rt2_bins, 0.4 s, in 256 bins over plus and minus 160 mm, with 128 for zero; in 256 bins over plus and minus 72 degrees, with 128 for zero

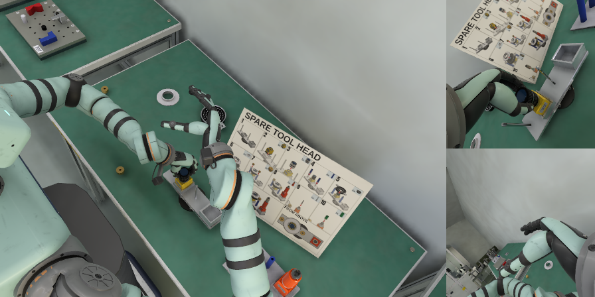R 377 -56 517, -31 95 -2, 95 31 9, 81, tips 13 -10 103, 18 89 104, 3 90 105. L 432 -2 110, 0 1 -100, -95 32 0, 28, tips 13 -19 104, 20 -59 105, 5 -59 105. Base. Camera 92 -428 1080, 42 36 -83, 75 -66 10

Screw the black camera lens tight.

0 128 128 128 128 128 128 0 128 128 128 128 128 128 128 128 128 127 129 127 128 129 45 215 128 128 128 128 128 128 128 128 128 128 128 128
